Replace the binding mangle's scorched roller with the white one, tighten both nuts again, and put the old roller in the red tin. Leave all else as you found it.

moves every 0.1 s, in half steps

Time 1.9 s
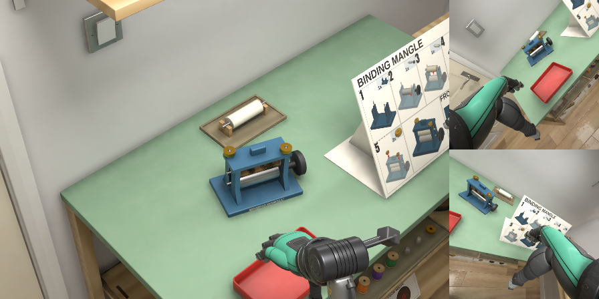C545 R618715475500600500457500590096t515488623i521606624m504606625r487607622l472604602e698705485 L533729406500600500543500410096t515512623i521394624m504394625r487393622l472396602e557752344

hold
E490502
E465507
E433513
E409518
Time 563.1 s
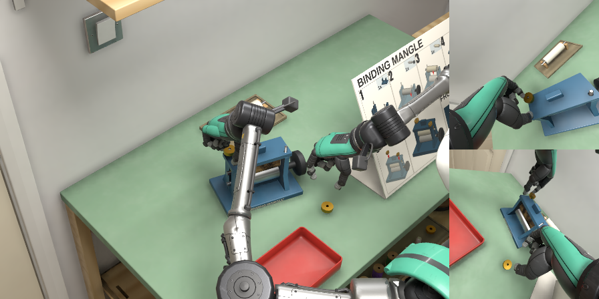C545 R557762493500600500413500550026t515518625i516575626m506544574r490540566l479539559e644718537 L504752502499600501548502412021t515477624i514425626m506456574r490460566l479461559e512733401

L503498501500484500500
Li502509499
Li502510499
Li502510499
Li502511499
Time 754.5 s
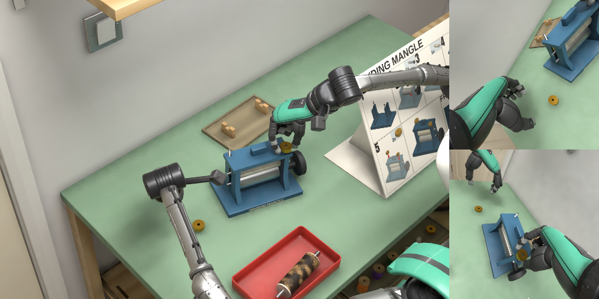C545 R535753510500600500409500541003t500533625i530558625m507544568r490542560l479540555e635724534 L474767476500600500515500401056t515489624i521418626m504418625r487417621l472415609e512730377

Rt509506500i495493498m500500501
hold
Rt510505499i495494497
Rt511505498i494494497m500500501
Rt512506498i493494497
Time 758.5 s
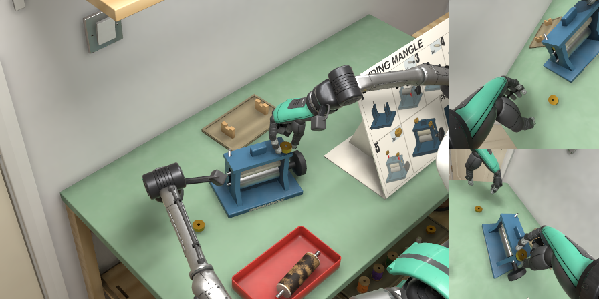C545 R535753510500600500409500541002t501533625i529558626m507544569r490542562l479540556e635724534 L474767476500600500515500401056t515489624i521418626m504418625r487417621l472415609e512730377

Rt509505499
Rt509505499i494494497
Rt511505498i494494497
Rt512506498i493494497
Rt512507498i493493497
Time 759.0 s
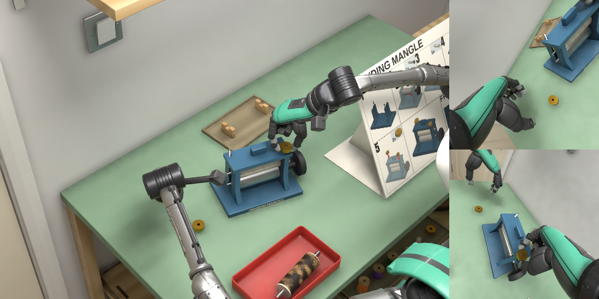C545 R535753510500600500409500540009t507529624i523562626m507544569r490542562l479540556e635724534 L474767476500600500515500401056t515489624i521418626m504418625r487417621l472415609e512730377

Rt512508498i493492497
Rt510510497i495491497
Rt509511497
Rt504499500i499502500
Rt502496500i499505500
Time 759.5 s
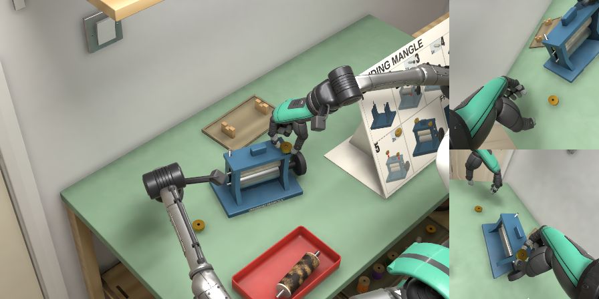C545 R535753510500600500409500540014t516526625i515565626m507544569r490542562l479540556e635724534 L474767476500600500515500401056t515489624i521418626m504418625r487417621l472415609e512730377

Rt500496500
Rt494497500i505502500
Rt487501500i512498500
Rt483506500i515494500
Rt487509500i511492500
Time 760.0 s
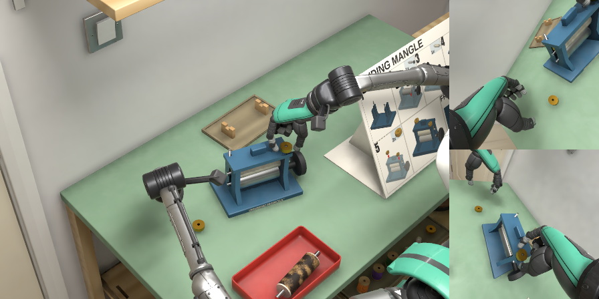C545 R535753510500600500409500541013t501526625i529564626m507544569r490542562l479540556e635724534 L474767476500600500515500401056t515489624i521418626m504418625r487417621l472415609e512730377

Rt496509500i504492499
Rt504510499i497491498
Rt508510499i494490497
Rt509506499
Rt509506500i495493498
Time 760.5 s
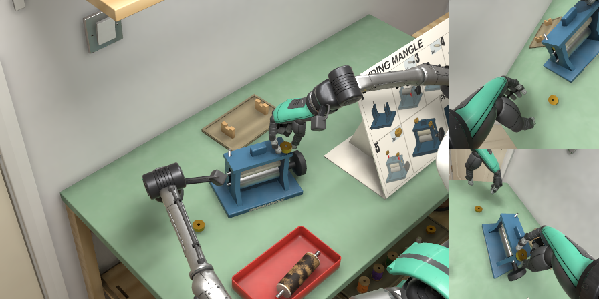C545 R535753510500600500409500541003t501533624i529558625m507544569r490542562l479540556e635724534 L474767476500600500515500401056t515489624i521418626m504418625r487417621l472415609e512730377

Rt509505499i495494498
Rt510505499i494494498
Rt511506498i493494497
Rt512507498i493494497
Rt512508498i493493497
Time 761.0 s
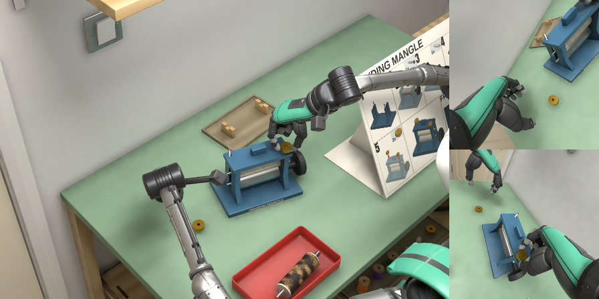C545 R535753510500600500409500540010t508528625i521563626m507544569r490542562l479540556e635724534 L474767476500600500515500401056t515489624i521418626m504418625r487417621l472415609e512730377

Rt511509497i495491497
Rt509510497
Rt505500500i498501500
Rt503497500i499504500
Rt502496500i499505500
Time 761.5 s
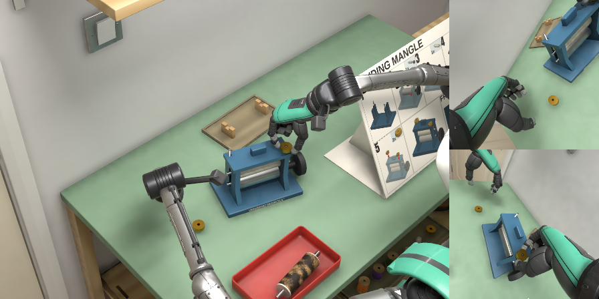C545 R535753510500600500409500540014t516526625i515566626m507544569r490542562l479540556e635724534 L474767476500600500515500401056t515489624i521418626m504418625r487417621l472415609e512730377

Rt497497500i502503500
Rt489500500i508500500
Rt484504500i514495500
Rt484508500i514492500
Rt492508500i508492500
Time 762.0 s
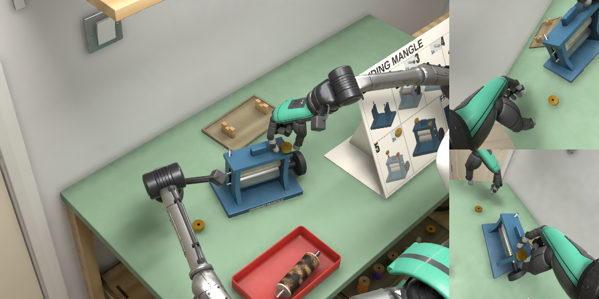C545 R535753510500600500409500541013t501526625i529564626m507544569r490542562l479540556e635724534 L474767476500600500515500401056t515489624i521418626m504418625r487417621l472415609e512730377

Rt501510500i500491499
Rt507511499i494490497
Rt508510499i494490497
Rt509506500i495493498
Rt509505499
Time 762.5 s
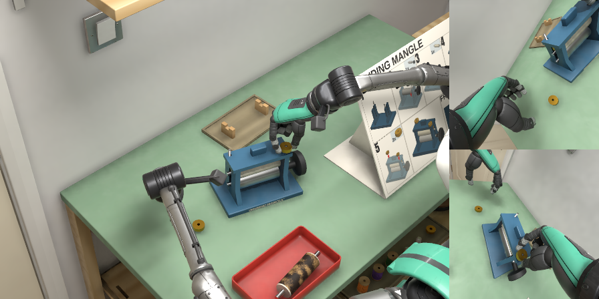C545 R535753510500600500409500541003t501533625i529558626m507544569r490542562l479540556e635724534 L474767476500600500515500401056t515489624i521418626m504418625r487417621l472415609e512730377

Rt510505499i494494497
Rt511505498i493494497
Rt512506498i492494497
Rt512507498i493493497
Rt512509498i494492497
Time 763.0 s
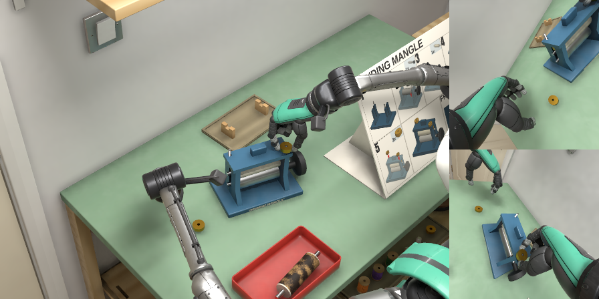C545 R535753510500600500409500540011t510527625i519563626m507544569r490542562l479540556e635724534 L474767476500600500515500401056t515489624i521418626m504418625r487417621l472415609e512730377

Rt510510497i496491497
Rt508511497
Rt503498500i498502500
Rt502495500i499505500
Rt499496500i500504500
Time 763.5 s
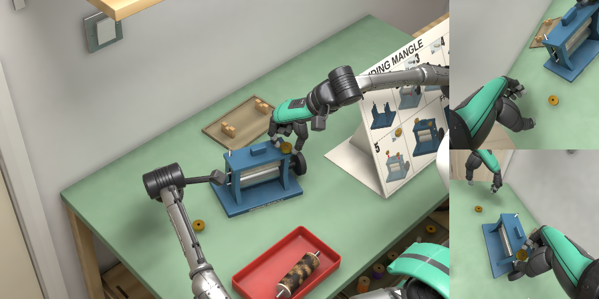C545 R535753510500600500409500541016t517524625i515567626m507544569r490542562l479540556e635724534 L474767476500600500515500401056t515489624i521418626m504418625r487417621l472415609e512730377

Rt492498500i506502500
Rt486503500i513497500
Rt484507500i516493500
Rt489508500i510492500
Rt497509500i502492499
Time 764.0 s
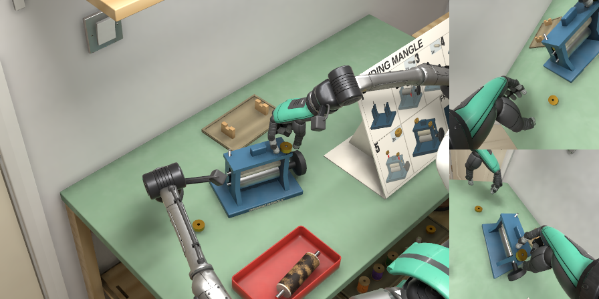C545 R535753510500600500409500541008t498529625i531561626m507544569r490542562l479540556e635724534 L474767476500600500515500401056t515489624i521418626m504418625r487417621l472415609e512730377

Rt505510499i496490498
Rt509511499i494490497
Rt509506500i495493498
Ri495493498
Rt509505499i494494497
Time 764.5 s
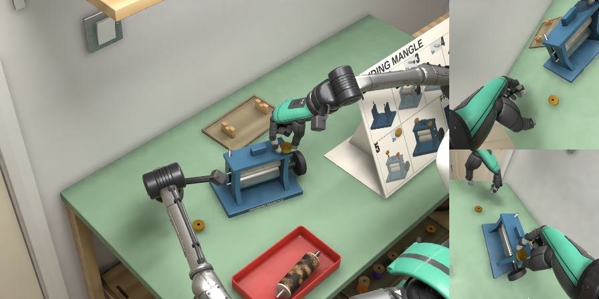C545 R535753510500600500409500541004t502532625i528559626m507544569r490542562l479540556e635724534 L474767476500600500515500401056t515489624i521418626m504418625r487417621l472415609e512730377

Rt511505498i494494497
Rt512506498i493494497
Rt512507498i493493497
Rt512508498i494492497
Ri495491497
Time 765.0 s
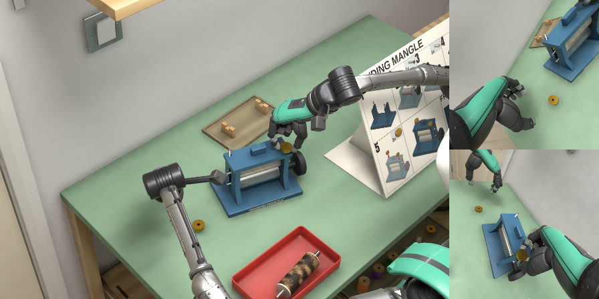C545 R535753510500600500409500540012t512527625i518563626m507544569r490542562l479540556e635724534 L474767476500600500515500401056t515489624i521418626m504418625r487417621l472415609e512730377

Rt509510497
Rt504499499i498501500
Rt503496499i499504500
Rt500496500i499505500
Rt495497500i503503500
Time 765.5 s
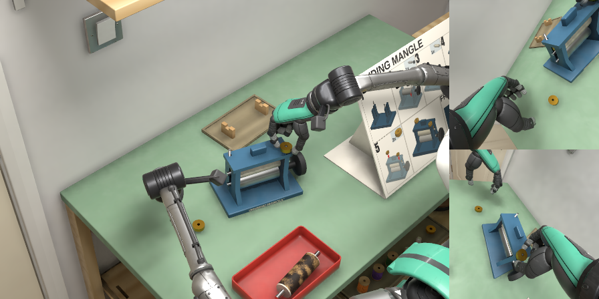C545 R535753510500600500409500541018t517523624i515568626m507544569r490542562l479540556e635724534 L474767476500600500515500401056t515489624i521418626m504418625r487417621l472415609e512730377

Rt488501500i510499500
Rt484505500i515495500
Rt486508500i514492500
Rt494509500i506492499
Rt502510500i498491498
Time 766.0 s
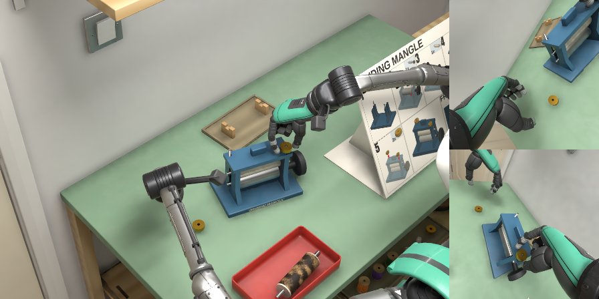C545 R535753510500600500409500541006t499531624i531559626m507544569r490542562l479540556e635724534 L474767476500600500515500401056t515489624i521418626m504418625r487417621l472415609e512730377

Rt508511499i494490497
Rt509507500i494492498
Rt509506500
Rt509505499i495494498
Rt510505499i494494498
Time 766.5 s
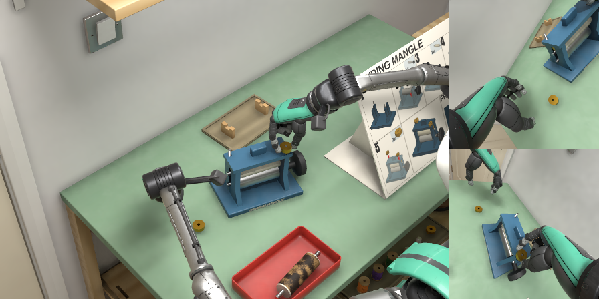C545 R535753510500600500409500541005t502532625i527559626m507544569r490542562l479540556e635724534 L474767476500600500515500401056t515489624i521418626m504418625r487417621l472415609e512730377

Rt511505498i493494497
Rt512507498i493494497
Rt512508498i494493497
Rt512509498i495492497
hold
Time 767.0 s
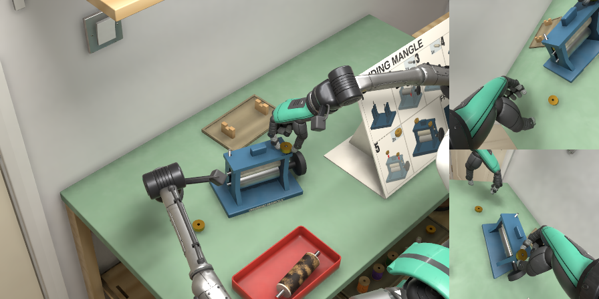C545 R535753510500600500409500540012t513527625i517564626m507544569r490542562l479540556e635724534 L474767476500600500515500401056t515489624i521418626m504418625r487417621l472415609e512730377

Rt505500500i497500500
Rt503497499i499503500
Rt502496499i499504500
Rt498497500i501503500
Rt491499500i507501500
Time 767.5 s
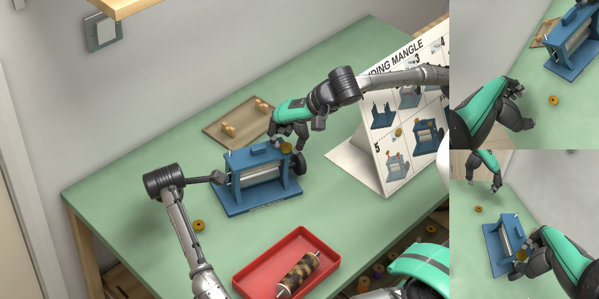C545 R535753510500600500409500541018t515523624i516568626m507544569r490542562l479540556e635724534 L474767476500600500515500401056t515489624i521418626m504418625r487417621l472415609e512730377

R500500500t485503500i514497500
Rt484507500i515493500
Rt490508500i509492499
Rt499509500i500491499
Rt507511499i495490498
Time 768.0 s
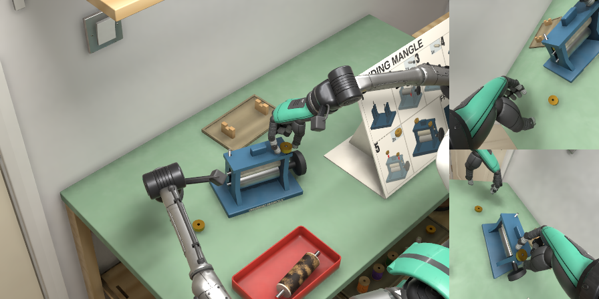C545 R535753510500600500409500541004t500532625i530558625m507544569r490542562l479540556e635724534 L474767476500600500515500401056t515489624i521418626m504418625r487417621l472415609e512730377

Rt509510499i494490498
Rt509506500i495493498
Ri495494498
Rt509505499i494494497
Rt511505498i494494497
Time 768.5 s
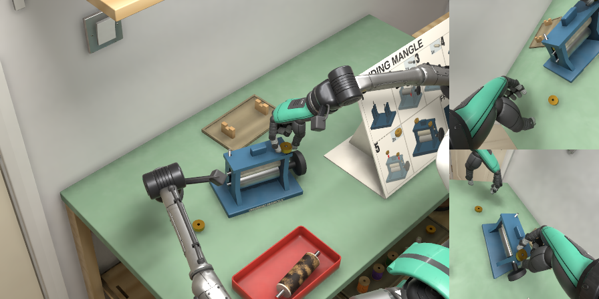C545 R535753510500600500409500540006t503531625i526560626m507544569r490542562l479540556e635724534 L474767476500600500515500401056t515489624i521418626m504418625r487417621l472415609e512730377

Rt512506498i493494497
Rt512507498i493493497
Rt512509498i494492497
Rt511510497i496491497
hold
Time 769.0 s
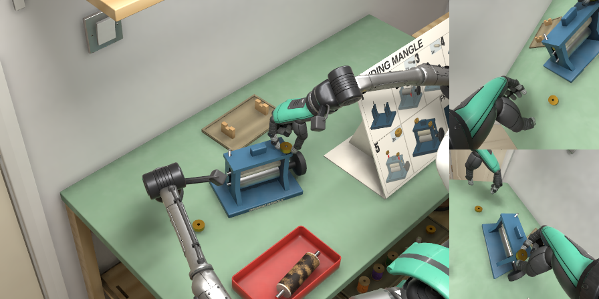C545 R535754510500600500409500540012t514527625i516563626m507544569r490542562l479540556e635724534 L474767476500600500515500401056t515489624i521418626m504418625r487417621l472415609e512730377

Rt503499500i498502500
Rt502496500i499505500
Rt500496500
Rt494498500i505503500
Rt487502500i511498500
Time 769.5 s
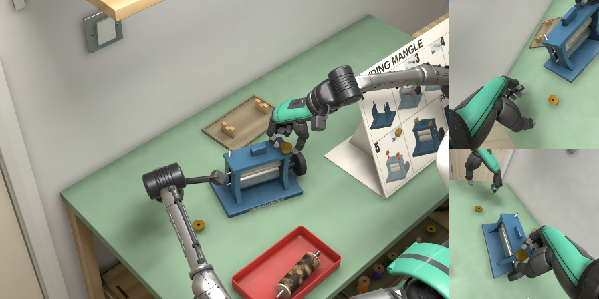C545 R535753510500600500409500541018t513523625i518568626m507544569r490542562l479540556e635724534 L474767476500600500515500401056t515489624i521418626m504418625r487417621l472415609e512730377

Rt484506500i515494500
Rt488508500i512492500
Rt496509499i505492499
Rt504510499i497490498
Rt508510499i494489497
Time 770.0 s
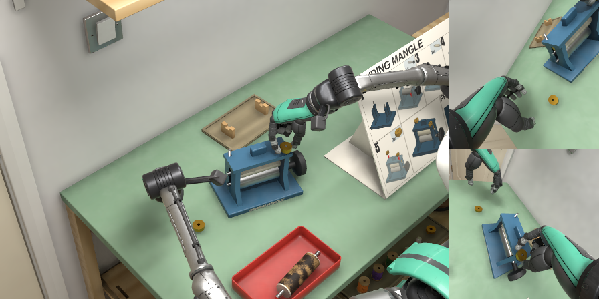C545 R535753510500600500409500541003t500533624i530557625m507544569r490542562l479540556e635724534 L474767476500600500515500401056t515489624i521418626m504418625r487417621l472415609e512730377

Rt509506500i495493498
Ri495494498
Rt509506500i494494498
Rt510506499i494494498
R502500499t511506498i493494497
Rt513506498i493494497
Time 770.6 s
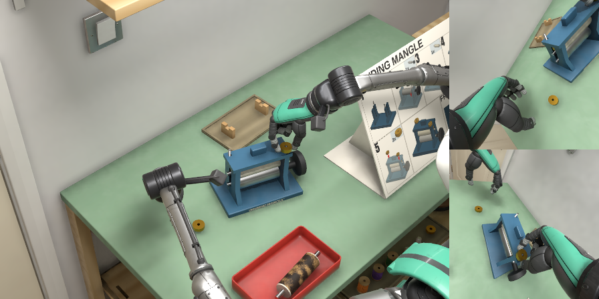C545 R535753510500600500409500540007t504530625i525561626m507544569r490542562l479540556e635724534 L474767476500600500515500401056t515489624i521418626m504418625r487417621l472415609e512730377

Rt513508498i493493497
Rt511509498i494491497
Rt509510497
Rt505500500i498500500
Rt503497500i500503500
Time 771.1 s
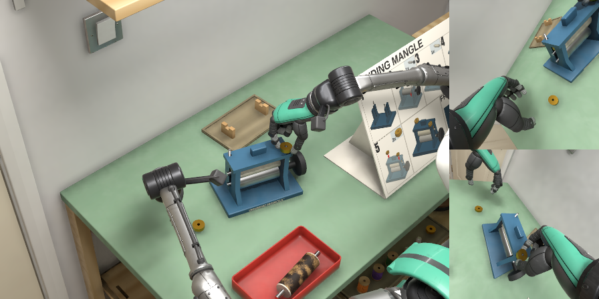C545 R535754510500600500409500540012t516527625i515564626m507544569r490542562l479540556e635724534 L474767476500600500515500401056t515489624i521418626m504418625r487417621l472415609e512730377

Rt501495500i499504500
Rt496496499i502503499
Rt490499500i509500500
Rt484505500i514496500
Rt485508500i514493500
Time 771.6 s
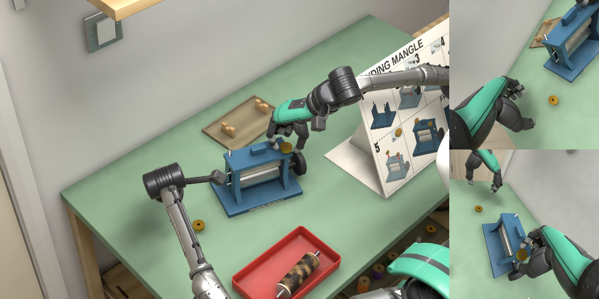C545 R535754510500600500409500541017t507524625i524567626m507544569r490542562l479540556e635724534 L474767476500600500515500401056t515489624i521418626m504418625r487417621l472415609e512730377

Rt492509500i507492500
Rt501510500i500491499
Rt508511499i495489498
Rt508510499i494490497
Rt509506500i495493498
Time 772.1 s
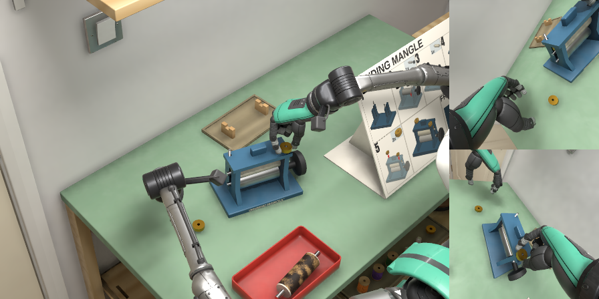C545 R535754510500600500409500541003t501533625i529558626m507544569r490542562l479540556e635724534 L474767476500600500515500401056t515489624i521418626m504418625r487417621l472415609e512730377

Rt509505499i495493497
Rt510505499i494494497
Rt511505498i493494497
Rt512506498i493494497
Rt512507498i493493497
